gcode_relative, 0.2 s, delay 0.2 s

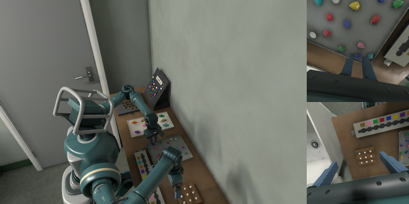R 353 -326 237, 0 0 -100, 0 100 0, 110. L 394 102 40, 0 0 -100, -97 -24 0, 23. Base. Camera 157 -792 1124, 21 75 -63, 95 -31 -5

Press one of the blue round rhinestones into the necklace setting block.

T2 G91 G1 X-0.3 Y-0.1 Z-3.9
